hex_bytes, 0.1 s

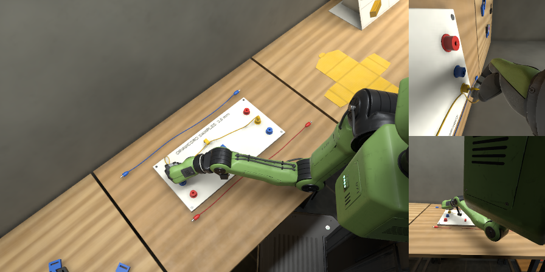R -185 1050 489, -54 60 59, -75 -2 -66, 2, tips 17 35 124, 16 58 125, 7 45 65, -10 42 57. Base. Camera 1104, -6 86 50, 100 6 0

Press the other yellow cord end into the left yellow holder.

800800800800800800FF7800800800800800800800800800800800800800800800
